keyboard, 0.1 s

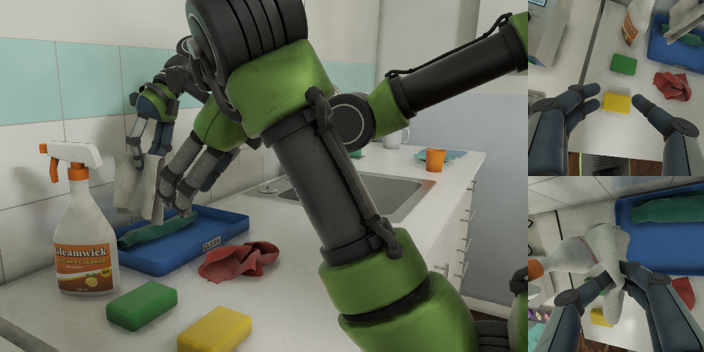R -232 168 799, -25 96 -14, 50 26 83, 0, tips 0 -8 146, 12 4 148, -12 4 147. L -85 137 487, -45 82 35, 43 -15 89, 40, tips 0 29 146, 12 -28 146, -12 -28 147. Base. Camera 381, 0 24 97, 100 -1 0

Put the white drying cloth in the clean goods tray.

R> f10 L> d1 f9
